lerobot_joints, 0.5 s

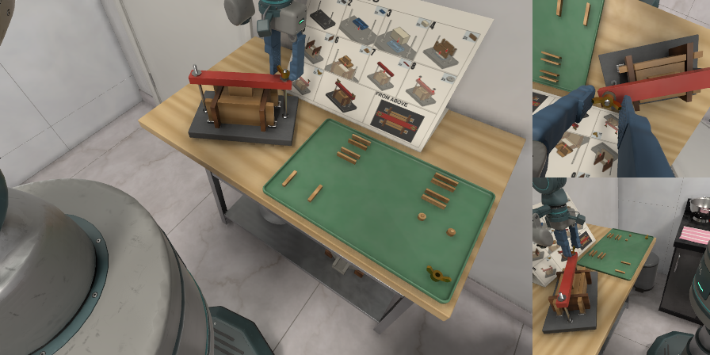R joints 2 51 90 0 39 10, 638 -17 967, -1 0 -100, 20 98 0, 42. Torso joints 334. Camera 47 -293 1412, 53 29 -80, 43 -90 -5
{"j1.pos": 1.7, "j2.pos": 51.1, "j3.pos": 90.1, "j4.pos": 0.3, "j5.pos": 39.0, "j6.pos": 9.5, "grip.pos": 46, "t1.pos": 333.7}

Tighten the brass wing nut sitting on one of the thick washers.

{"j1.pos": 2.3, "j2.pos": 52.2, "j3.pos": 87.5, "j4.pos": 0.2, "j5.pos": 40.2, "j6.pos": 45.4, "grip.pos": 40, "t1.pos": 333.7}
